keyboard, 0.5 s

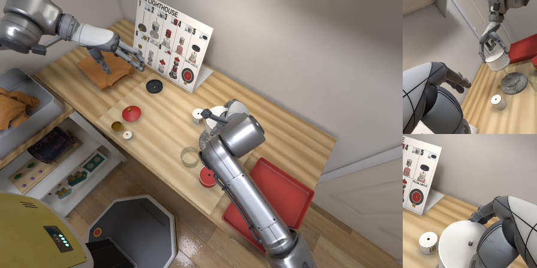R 79 530 313, -32 92 21, 54 -1 84, 93, tips 10 -3 134, 26 106 136, 7 107 135, -11 46 60. L -235 438 439, 27 96 0, -96 27 0, 104, tips 9 10 133, 26 -112 135, 6 -113 135, -11 -43 72. Base. Camera 1537, 3 90 44, 100 -3 0

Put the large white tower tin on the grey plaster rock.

R> d2 f11 s1 k1 q41 x15
